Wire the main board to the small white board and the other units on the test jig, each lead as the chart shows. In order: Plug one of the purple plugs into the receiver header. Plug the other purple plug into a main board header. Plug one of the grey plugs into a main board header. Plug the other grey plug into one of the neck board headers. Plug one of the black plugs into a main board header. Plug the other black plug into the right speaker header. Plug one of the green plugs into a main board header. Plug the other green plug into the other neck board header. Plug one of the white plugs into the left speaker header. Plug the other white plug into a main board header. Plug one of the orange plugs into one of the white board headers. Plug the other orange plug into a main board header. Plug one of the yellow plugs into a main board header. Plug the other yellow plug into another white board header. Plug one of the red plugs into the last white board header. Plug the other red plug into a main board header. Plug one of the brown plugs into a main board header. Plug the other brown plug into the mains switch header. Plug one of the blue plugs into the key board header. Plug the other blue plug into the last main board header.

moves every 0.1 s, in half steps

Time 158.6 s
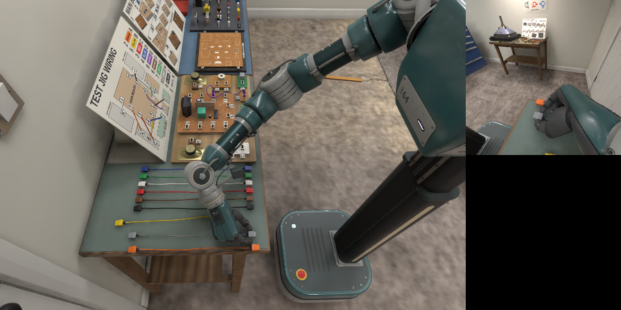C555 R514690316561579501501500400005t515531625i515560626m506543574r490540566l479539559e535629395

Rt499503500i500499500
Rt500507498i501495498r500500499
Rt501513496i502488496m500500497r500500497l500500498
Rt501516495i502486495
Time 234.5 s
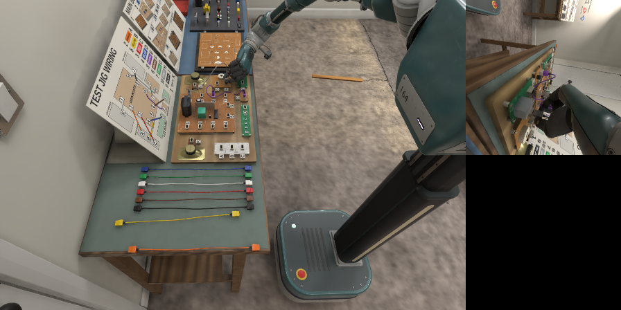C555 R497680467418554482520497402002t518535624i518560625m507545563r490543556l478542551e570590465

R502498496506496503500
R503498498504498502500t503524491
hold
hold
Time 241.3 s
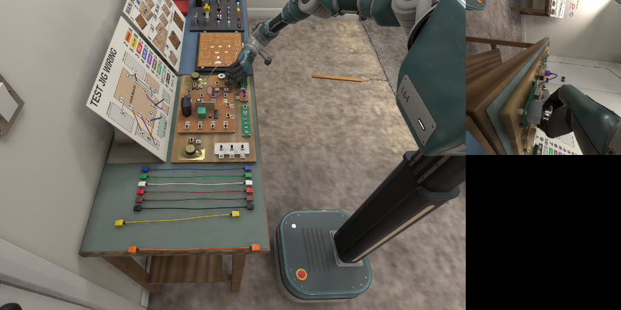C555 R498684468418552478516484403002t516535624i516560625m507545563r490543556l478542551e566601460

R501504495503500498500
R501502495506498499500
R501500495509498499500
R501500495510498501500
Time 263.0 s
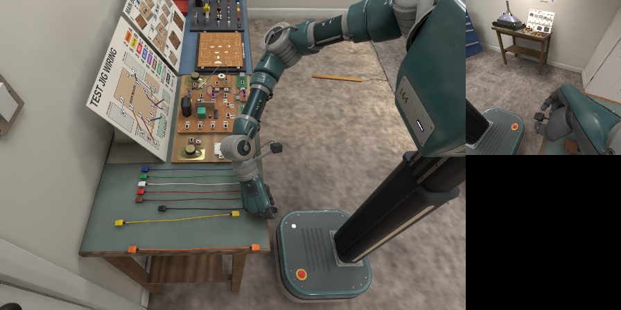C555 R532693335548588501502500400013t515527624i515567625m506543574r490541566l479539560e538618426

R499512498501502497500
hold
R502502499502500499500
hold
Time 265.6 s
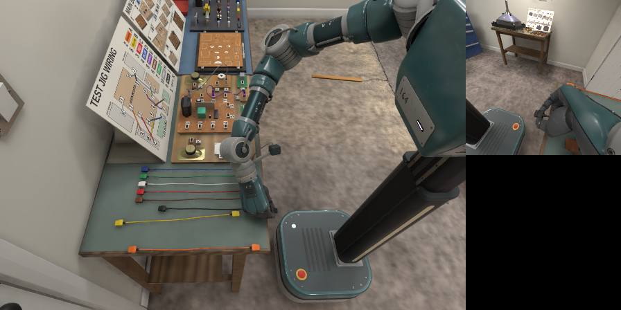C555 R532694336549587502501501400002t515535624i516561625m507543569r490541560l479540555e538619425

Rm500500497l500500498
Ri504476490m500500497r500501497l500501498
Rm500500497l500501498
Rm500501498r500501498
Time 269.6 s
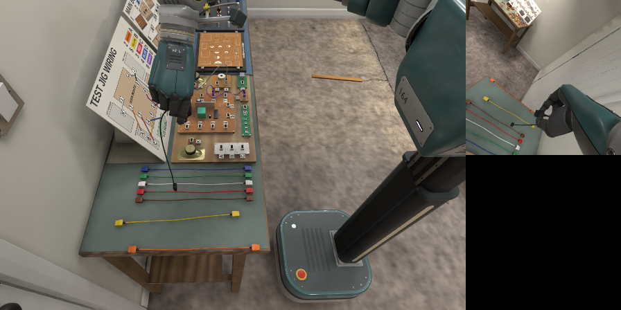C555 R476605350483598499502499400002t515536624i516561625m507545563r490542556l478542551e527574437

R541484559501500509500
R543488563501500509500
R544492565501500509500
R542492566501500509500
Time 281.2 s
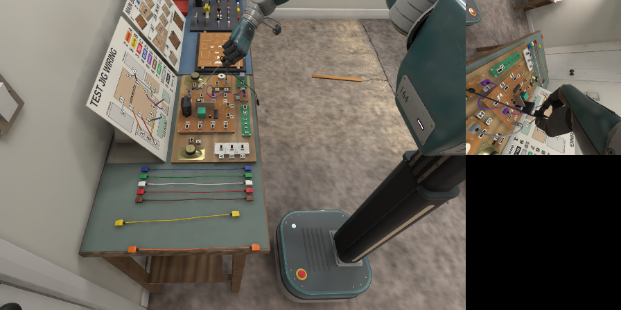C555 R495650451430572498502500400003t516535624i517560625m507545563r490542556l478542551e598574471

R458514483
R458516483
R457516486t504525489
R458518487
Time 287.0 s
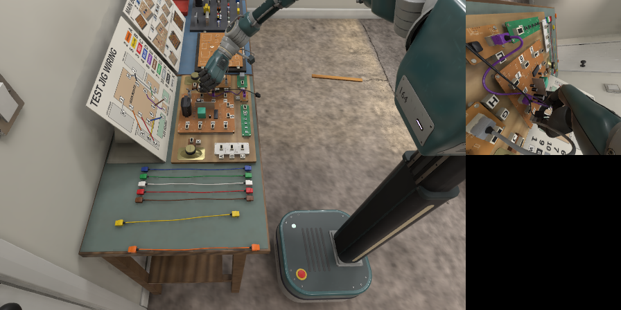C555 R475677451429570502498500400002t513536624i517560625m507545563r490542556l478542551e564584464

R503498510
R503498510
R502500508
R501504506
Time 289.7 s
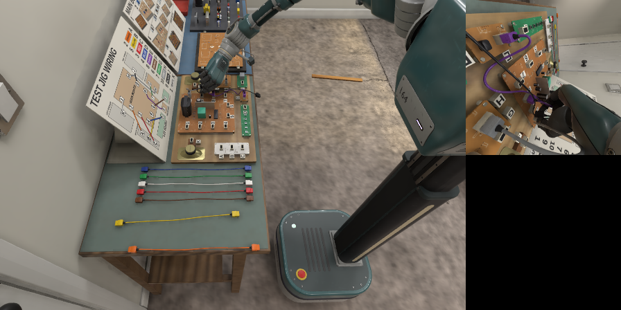C555 R475679452429570502498500400002t513536624i517560625m507545563r490542556l478542551e563585464

R503498510
R502498508
R502500508
R502502508
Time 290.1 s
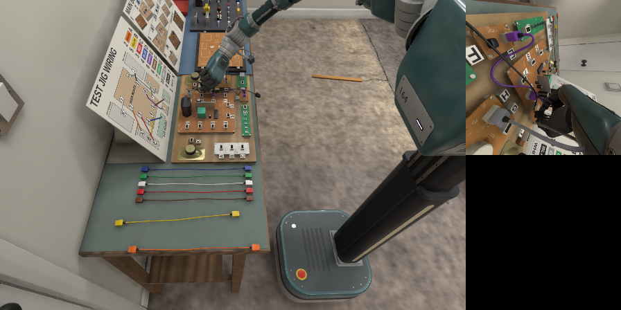C555 R475680454429570502498500400002t513536624i517560625m507545563r490542556l478542551e563586464

R503504505
R504506502
R503506498
R502502492
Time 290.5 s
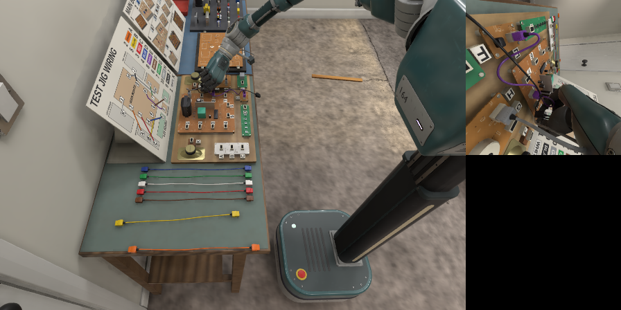C555 R475681455429570502498500400002t513536624i517560625m507545563r490542556l478542551e563587463

R502498487
R502496487
R502496487
R502498487
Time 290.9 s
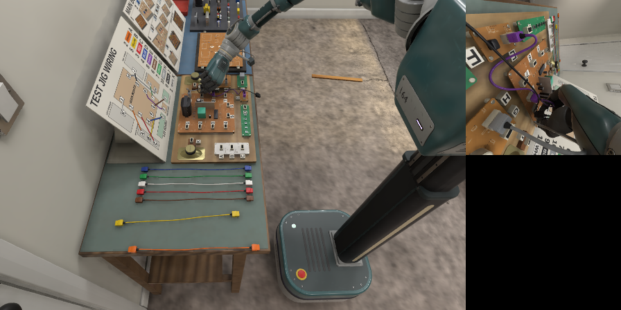C555 R475681453429570502498500400002t513536624i517560625m507545563r490542556l478542551e563587463

R501498486
R503498485
R502496487
R502496492
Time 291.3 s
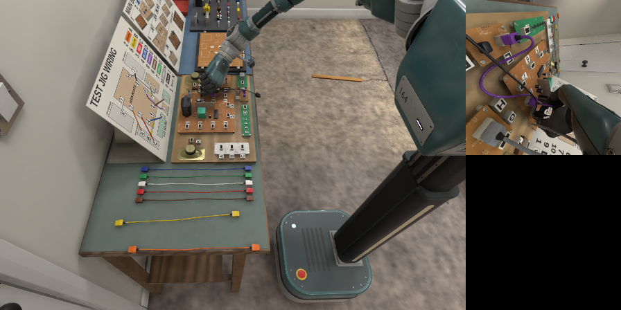C555 R475681450429570502498500400002t513536624i517560625m507545563r490542556l478542551e563586463

R501498495
hold
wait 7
R503498498498500501500
R503498498495500503500
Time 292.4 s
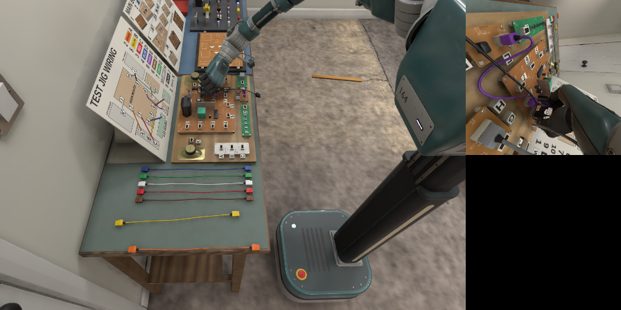C555 R475681450429570501498500400002t513536624i517560625m507545563r490542556l478542551e563587463

R502500499492500507500
R501500497491500508500
R501500497492500507500e489512493
R501500497491500505500
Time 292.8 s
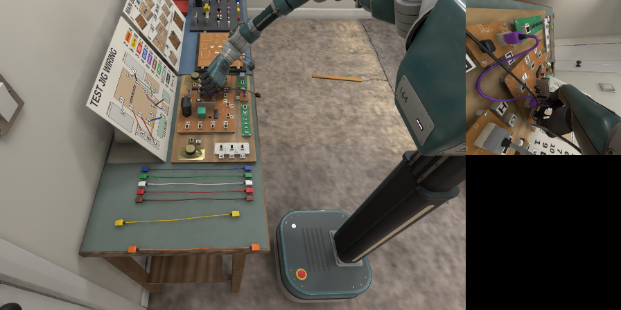C555 R475681450426567497498494400002t513536624i517560625m507545563r490542556l478542551e563589463

R501498497492500507500
R502500496492500507500
R502500496492500507500
R501500497491500505500
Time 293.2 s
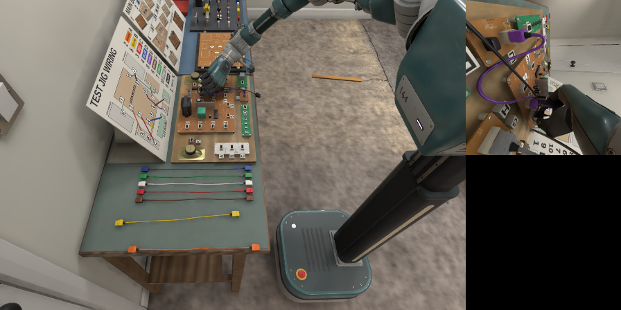C555 R474681449423563493499487401002t513536624i517560625m507545563r490542556l478542551e562591462

R501500497493500504500
hold
hold
hold
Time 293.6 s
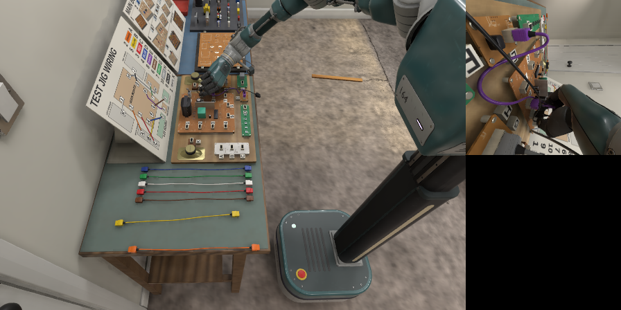C555 R474682449422562491499484401002t513536624i517560625m507545563r490542556l478542551e562593461

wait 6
R503498498
R505498497
hold
hold
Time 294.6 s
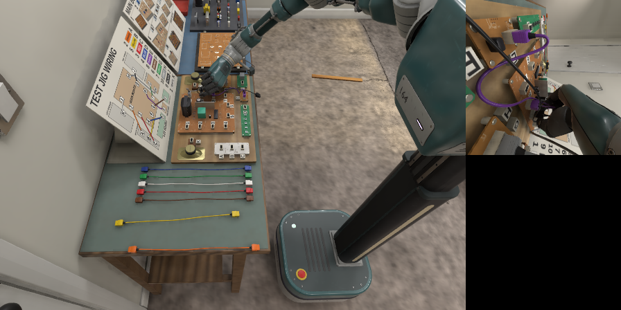C555 R475682449422562491499484401002t513536624i517560625m507545563r490542556l478542551e562593461

hold
hold
hold
hold
hold
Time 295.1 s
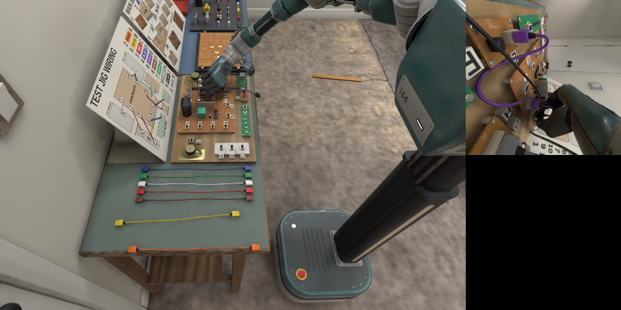C555 R475682449422562491499484401002t513536624i517560625m507545563r490542556l478542551e562593461

R502500499
R503500501
hold
R503500498
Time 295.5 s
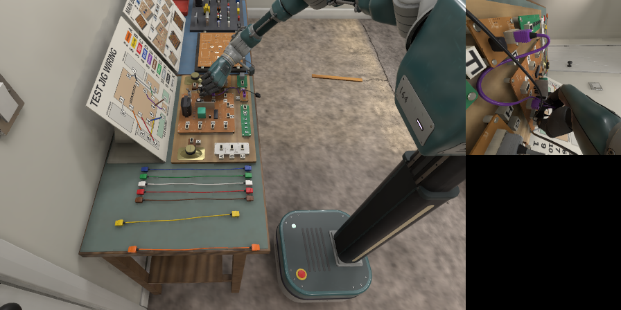C555 R475682449422562491499484401002t513536624i517560625m507545563r490542556l478542551e562593461

hold
hold
hold
hold
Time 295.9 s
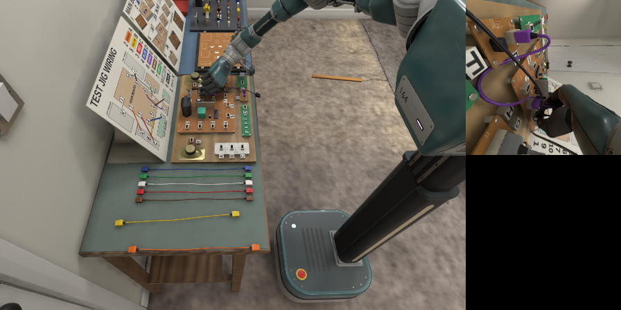C555 R475682449422561491499484401002t513536624i517560625m507545563r490542556l478542551e562593461

R502500499
hold
R502502496
R502502496
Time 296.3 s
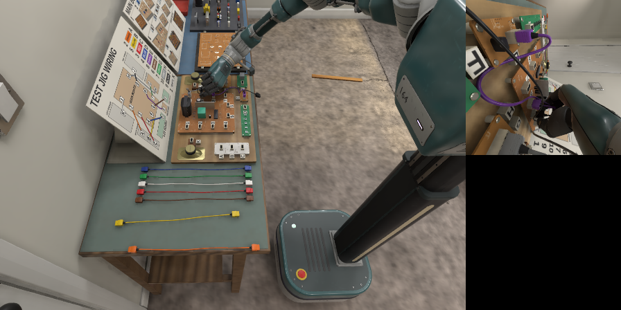C555 R475682449422561491499484401002t512536623i517560625m507545563r490542556l478542551e562594461

R502502496
R502504496
hold
R502498499
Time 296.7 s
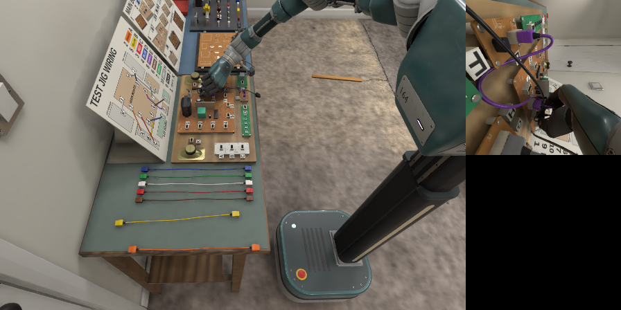C555 R475683449422561491499484401001t511537623i517560625m507545563r490542556l478542551e562594461

hold
hold
hold
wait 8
R502500496498500501500
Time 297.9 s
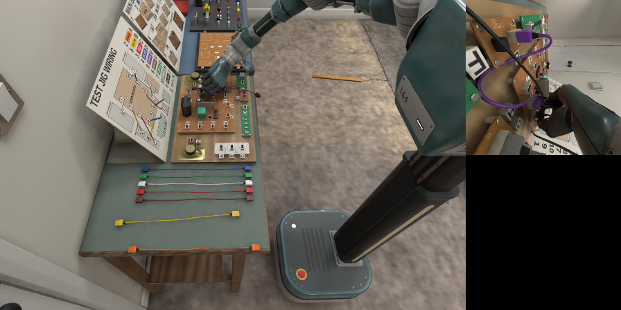C555 R475682449422561491499484401001t511537623i517561625m507545563r490542556l478542551e562594461

R502500499497502499500
R502502499496502500500
R502502499496502500500
R502502499496502500500
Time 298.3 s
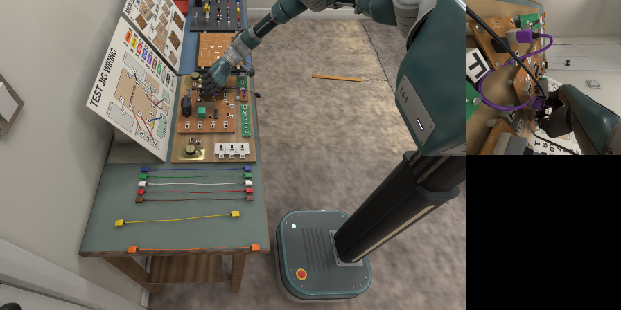C555 R475683449421561490498480402001t511537623i517561625m507545563r490542556l478542551e561595460

R502504499496502500500
R502504499497502499500
R503506498497502499500
R502506496497502499500
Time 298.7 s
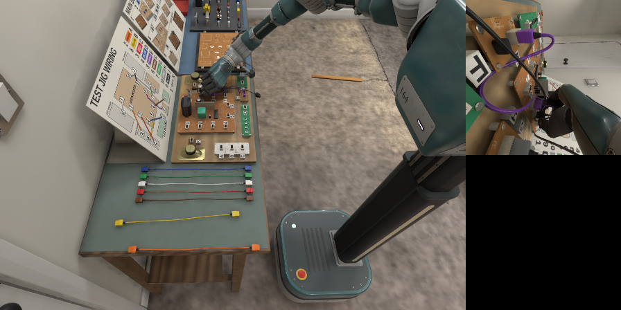C555 R474683449421561489496477403001t510537623i517561625m507545563r490542556l478542551e561596460

R502508496497502499500
R503508498497500499500
hold
R502508499499500498500
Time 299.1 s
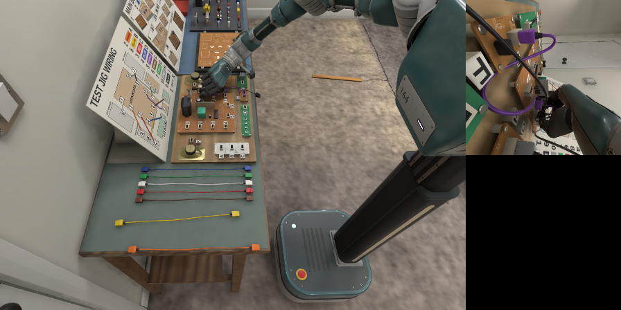C555 R474683449421560488496476403000t509538622i517561625m507545563r490542556l478542551e561597459

hold
R502508499
R502508499500502500500
R504510500497502499500
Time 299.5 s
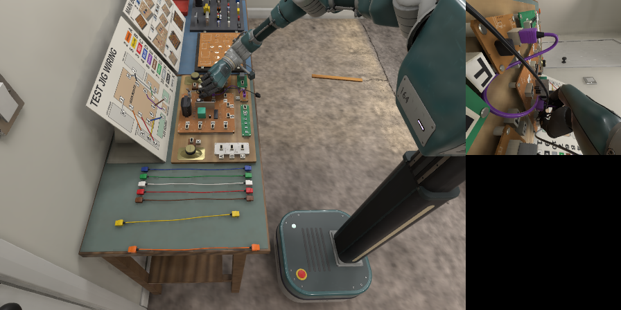C555 R474684449421560488495474403000t507539622i517562625m507545563r490542556l478542551e561598459

hold
R503508501
hold
hold
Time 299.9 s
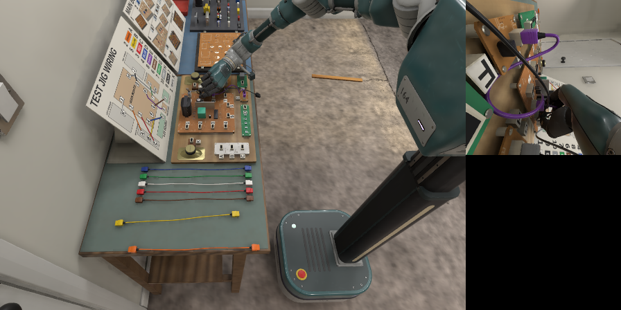C555 R474684449421560488495473404000t507540621i517562625m507545563r490542556l478542551e560599458

hold
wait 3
Rt510519493i503476490
R502504499504498500500t510517494i503477491
R503502498t509515495i499479492
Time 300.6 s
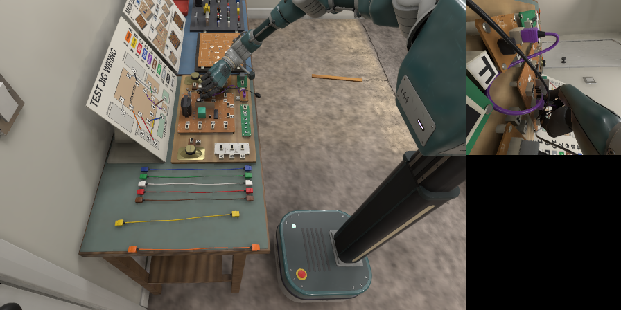C555 R474684450421560488495475403000t508542621i523561626m507545563r490542556l478542551e560598458

R503502498503498498500t508513496i495481492
R502498499504498500500t509512496
R502494499t510514496i503481493
R500494500503500501500
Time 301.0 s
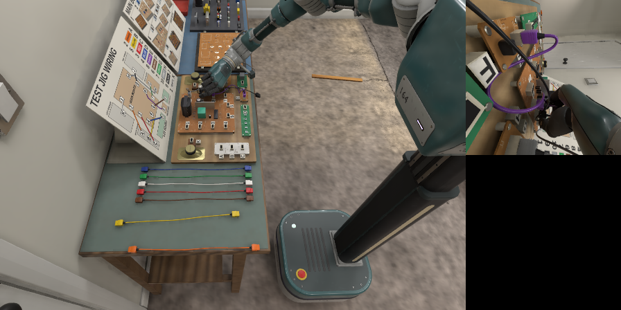C555 R475684450421561489496477403001t509537623i515562625m507545563r490542556l478542551e561597459

R500496500503498501500i503482494
R501496502503498501500
R501496502504500500500
R503496501504500500500
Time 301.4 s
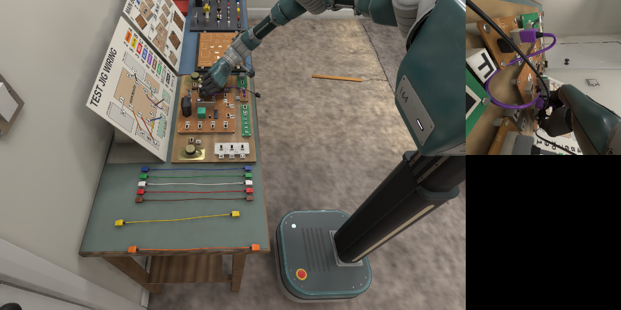C555 R475684450422561490497479402001t511537623i516562626m507545563r490542556l478542551e561596460

hold
hold
R501498502
hold
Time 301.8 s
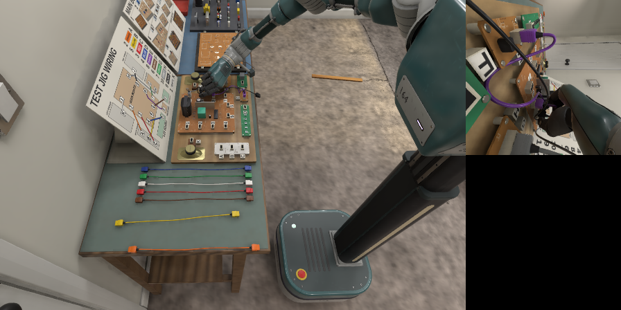C555 R475684450422561489497480402001t511538623i516563626m507545563r490542556l478542551e561596460

Rt506515495
R502498499501500502500
hold
hold
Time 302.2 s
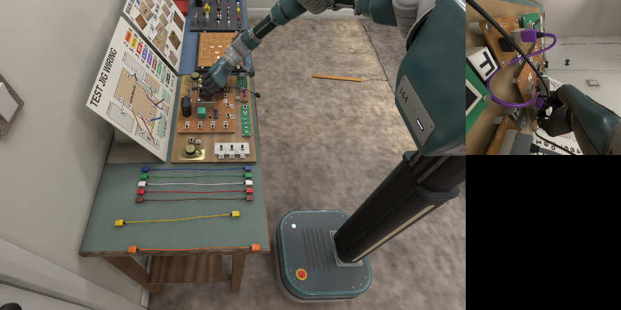C555 R475683450421561489498480402002t512537624i516562626m507545563r490542556l478542551e561596460

Rt505517494i503480493
Rt505518493i503479492
R502500499
R502502499497502499500
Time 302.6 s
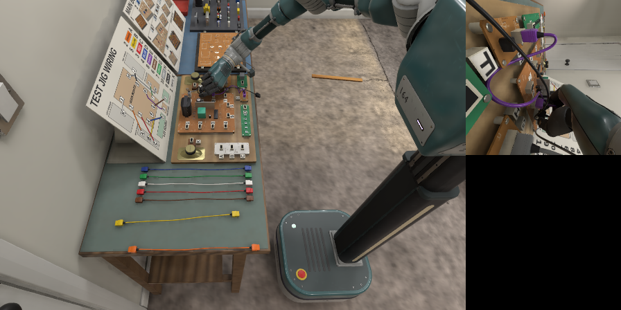C555 R475684450421561489497480402001t511537624i515562625m507545563r490542556l478542551e561596460

R500504500
hold
R503506501
R503506501497502499500
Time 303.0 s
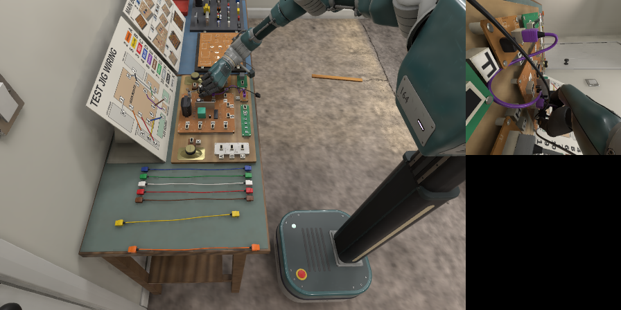C555 R475684450421561489497478403001t511538623i515562625m507545563r490542556l478542551e561597459

R502508499
R502508499
R503510501
R502510499500500500500
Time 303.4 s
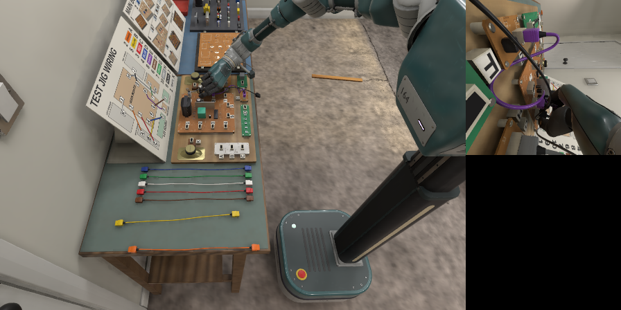C555 R474684450421560488496477403001t510538623i515563626m507545563r490542556l478542551e560598458

R502510499499502498500
hold
hold
R502510499502500499500
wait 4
Rt507519493i504477491
R503510498503500498500t507520493i504476491
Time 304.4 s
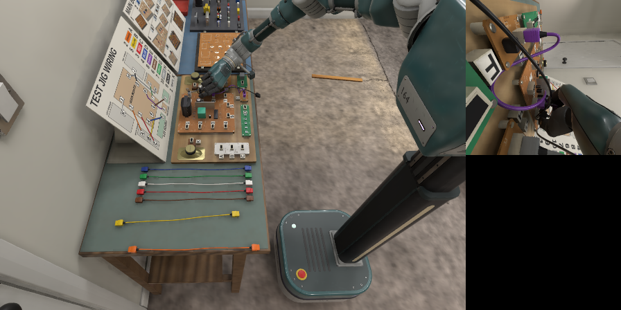C555 R474684450421560488496476403001t510538623i515563626m507545563r490542556l478542551e560599458

Rt507520492
R502510496504498500500
hold
R502512496503498498500
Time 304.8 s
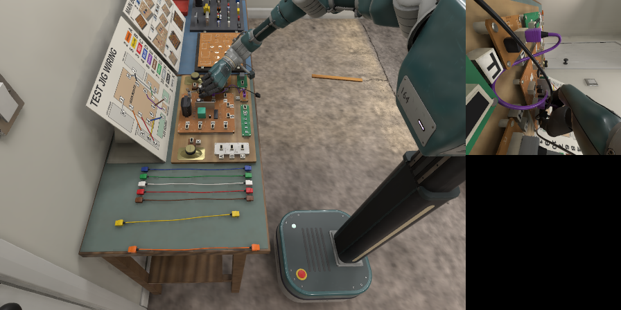C555 R474684450421560489497477403000t509539623i515563626m507545563r490542556l478542551e560598458

R502512496503498498500
R501512495
R501512495505500497500
R501512495506498499500
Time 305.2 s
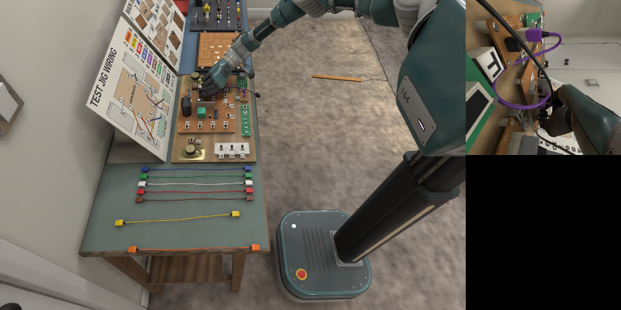C555 R474685450421561489497479402000t508539623i515563626m507545563r490542556l478542551e560598459

hold
hold
hold
hold
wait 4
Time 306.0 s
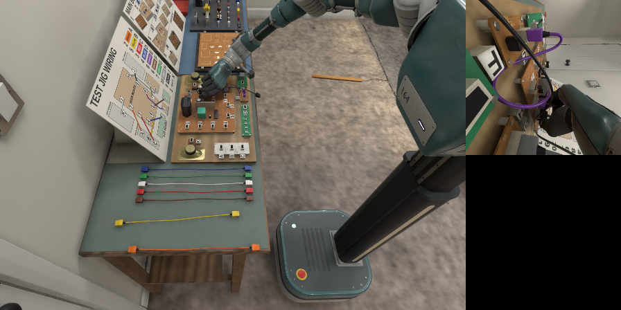C555 R474685450421560489498480402000t508539623i515563626m507545563r490542556l478542551e560598459

hold
R504512495
hold
R505512497
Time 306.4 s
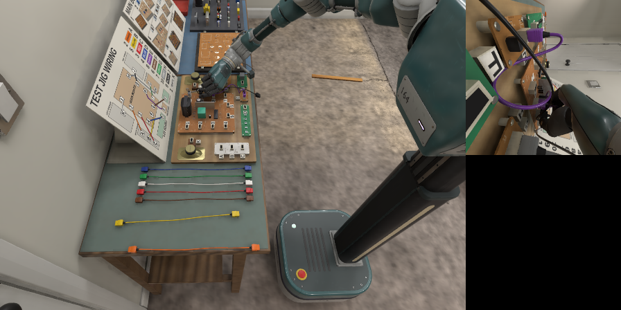C555 R475685450421560490498480402000t508539623i515563626m507545563r490542556l478542551e561598459

hold
R507512496
hold
hold
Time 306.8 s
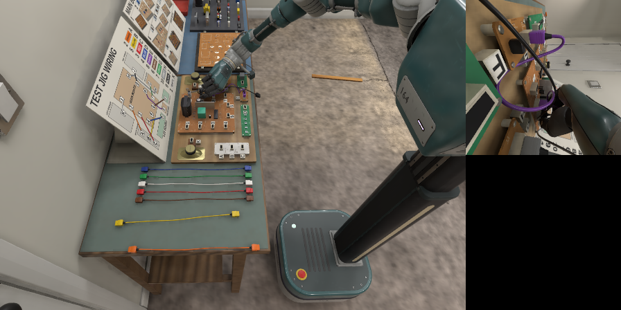C555 R475685450421560490498480402000t507539622i515562626m507545563r490542556l478542551e561598459

hold
hold
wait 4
R503508498
hold
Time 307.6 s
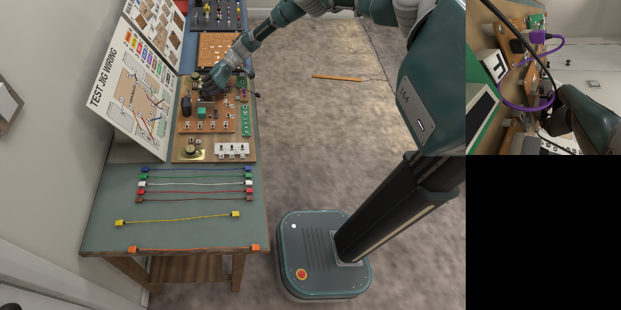C555 R475685450421560490498480402000t507539622i515563626m507545563r490542556l478542551e561598459

R503508501
hold
hold
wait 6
R503506498503500498500
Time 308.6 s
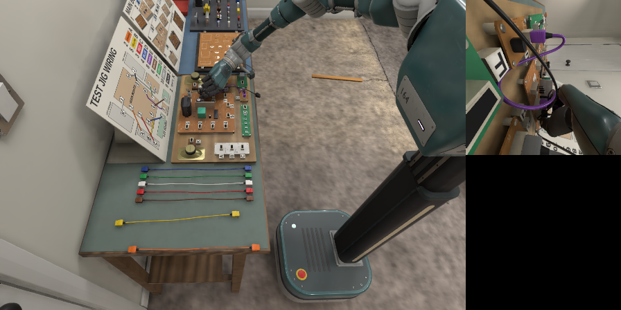C555 R475685450421560489498480402000t507540622i515563626m507545563r490542556l478542551e560598458

R503504498506498499500
R503502498
R503500498504498500500
R502498496506498499500
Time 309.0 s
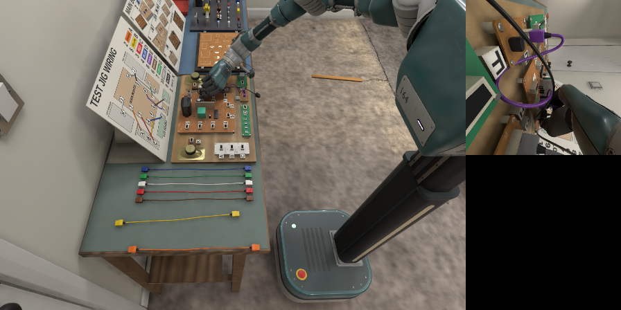C555 R475685450421561490499483401000t508540622i516563626m507545563r490542556l478542551e561597459

R504498495
R504498495
hold
hold
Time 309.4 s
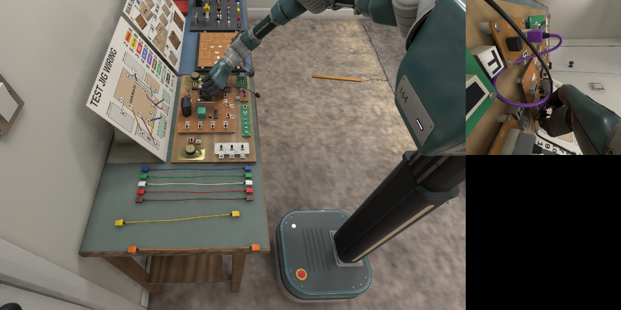C555 R475685450422561491499485401000t509539623i516562626m507545563r490542556l478542551e561596460

Rt508517494i503479492m500500501l500500501
Rt507506498i501488496m500501503r500498502
Rt507494501i500500499m500497507r500498507l501498504
Rt506490502i500504500m500497508r500498509l501497507
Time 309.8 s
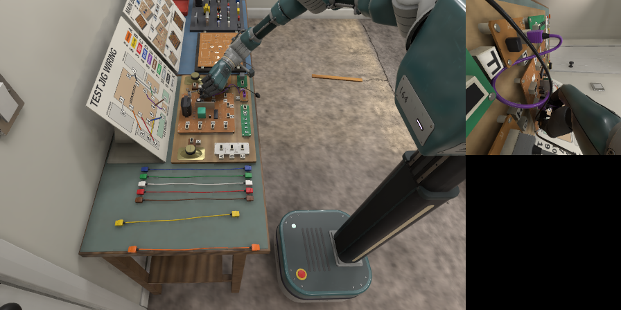C555 R475685449422561491500485401003t511535623i515562625m507545566r490541559l478541553e561596460

Rt505491501m499499507
Rt503492500i500504500m499501504r500501503l500499504
R501496497501500502500t502496500i500501500m500500502r500500501
Rt501499500m500500502l500500501
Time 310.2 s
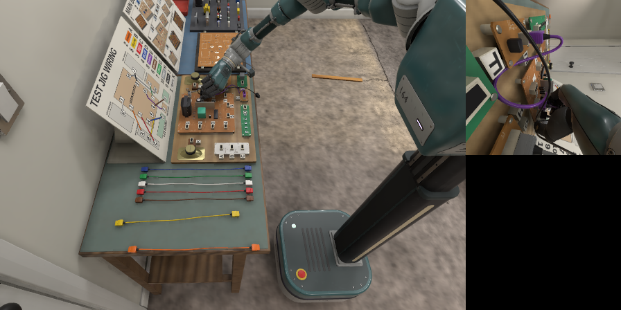C555 R475685449422561491500485401014t516526624i516566625m506543573r490540565l479539559e561596460

hold
Rt499502500
hold
hold
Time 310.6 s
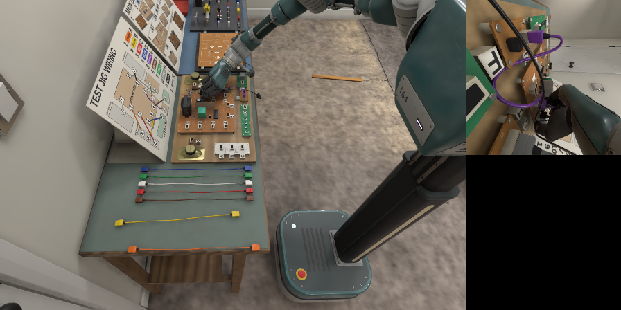C555 R475685449421561491500485401012t515527624i516566625m506543574r490540566l479539559e561596460

hold
R501496497504498495500
R501494497508498491500
R500492496510498490500
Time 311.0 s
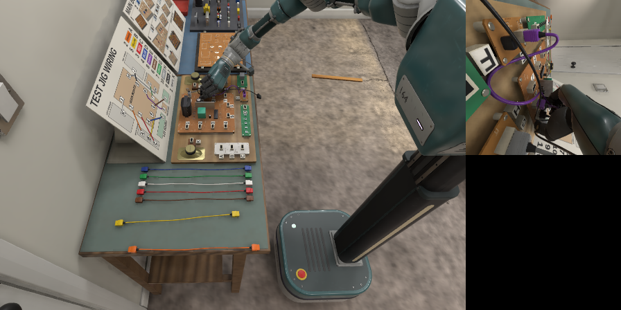C555 R475685449424564492500488401012t515528624i516566625m506543574r490540566l479539559e561594460

R501492495510498490500
R501492495510498490500
R500492496510498490500
R500492496509498488500
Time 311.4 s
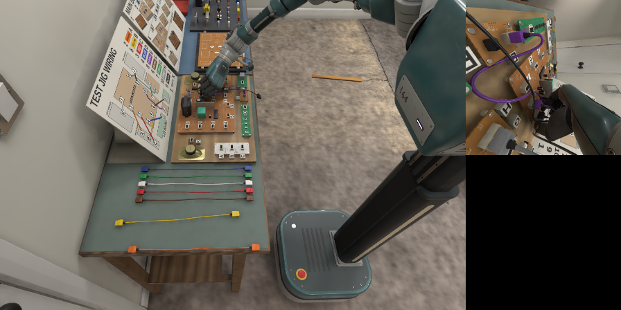C555 R474683449429570496501496400012t515528624i516566625m506543574r490540566l479539559e560589461

R500492496509498488500
R501494497508498493500
hold
hold
